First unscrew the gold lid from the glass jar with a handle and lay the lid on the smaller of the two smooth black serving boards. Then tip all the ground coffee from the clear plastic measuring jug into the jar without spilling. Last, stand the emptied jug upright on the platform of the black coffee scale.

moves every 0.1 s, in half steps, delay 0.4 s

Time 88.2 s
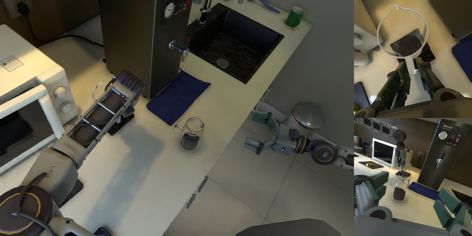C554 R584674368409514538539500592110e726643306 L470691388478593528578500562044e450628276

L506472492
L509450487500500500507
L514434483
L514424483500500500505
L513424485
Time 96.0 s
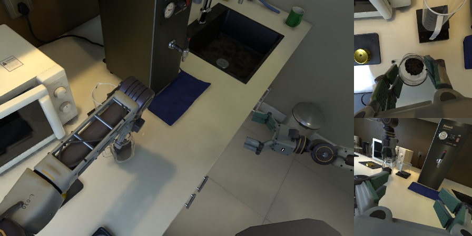C554 R584674368409514538539500592110e726643306 L473681357479597510540500592062e443624259

hold
hold
L502496497
hold
L501498498500500500525
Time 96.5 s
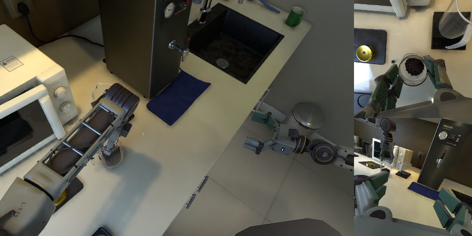C554 R584674368409514538539500592110e726643306 L468686356478597507532500595062e443625258

hold
hold
hold
L505486496499500502510
L513452495
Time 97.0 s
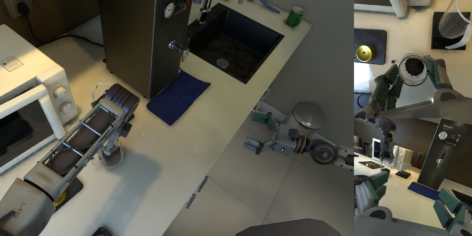C554 R584674368409514538539500592110e726643306 L467686356478597508532500595072e443625258

L519420494500500500505
L520410492
L520422492
L513454495
hold
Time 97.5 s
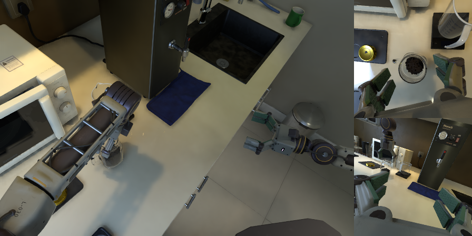C554 R584674368409514538539500592110e726643306 L469680356478597507533500595099e443623258

hold
hold
hold
hold
hold
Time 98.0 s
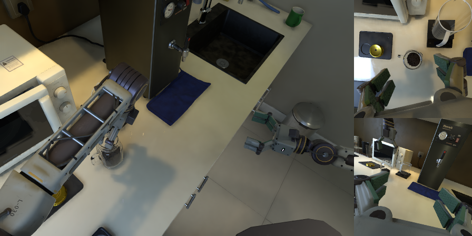C554 R584674368409514538539500592110e726643306 L472667354478597507533500595100e443621259

L504496498
hold
hold
hold
hold
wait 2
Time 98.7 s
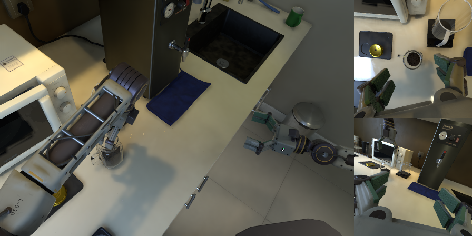C554 R584674368409514538539500592110e726643306 L472667354478597507533500595100e443621259

hold
hold
hold
hold
hold
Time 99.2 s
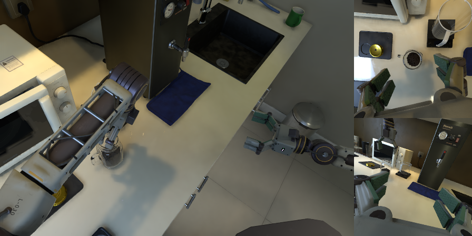C554 R584674368409514538539500592110e726643306 L472667354478597507533500595100e443621259

done
